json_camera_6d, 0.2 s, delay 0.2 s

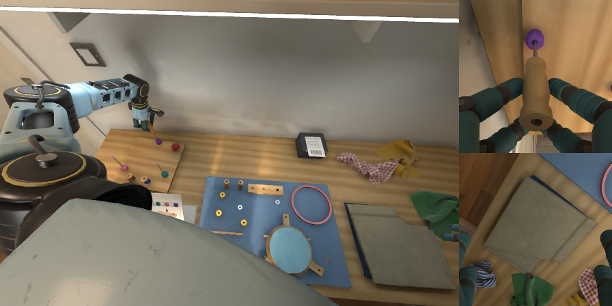R 542 226 363, 0 53 85, -52 -72 46, 112, tips 19 -66 131, 19 66 131, -19 66 131, -19 -66 131. L -387 -126 801, -24 50 83, -15 83 -54, 17, tips 18 17 131, 19 -16 131, -19 -7 131, -19 6 131. Base. Head 29 57. Camera 761, 0 -54 -84
{"right": {"position": [0.542, 0.226, 0.363], "rotation": [-0.852, 0.442, -0.280, -0.523, -0.720, 0.455], "gripper": 0.112, "thumb": [0.019, -0.066, 0.131], "index": [0.019, 0.066, 0.131], "middle": [-0.019, 0.066, 0.131], "ring": [-0.019, -0.066, 0.131]}, "left": {"position": [-0.387, -0.126, 0.801], "rotation": [0.959, 0.256, 0.124, -0.151, 0.828, -0.540], "gripper": 0.017, "thumb": [0.018, 0.017, 0.131], "index": [0.019, -0.016, 0.131], "middle": [-0.019, -0.007, 0.131], "ring": [-0.019, 0.006, 0.131]}, "base": [0.000, 0.000, 0.000], "head": [0.500, 1.000]}

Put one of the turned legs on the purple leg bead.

{"right": {"position": [0.542, 0.226, 0.363], "rotation": [-0.852, 0.442, -0.280, -0.523, -0.721, 0.454], "gripper": 0.112, "thumb": [0.019, -0.066, 0.131], "index": [0.019, 0.066, 0.131], "middle": [-0.019, 0.066, 0.131], "ring": [-0.019, -0.066, 0.131]}, "left": {"position": [-0.386, -0.106, 0.831], "rotation": [0.959, 0.256, 0.125, -0.151, 0.829, -0.539], "gripper": 0.003, "thumb": [0.018, 0.013, 0.129], "index": [0.019, -0.011, 0.129], "middle": [-0.019, -0.002, 0.128], "ring": [-0.019, 0.002, 0.128]}, "base": [0.000, 0.000, 0.000], "head": [0.499, 0.998]}
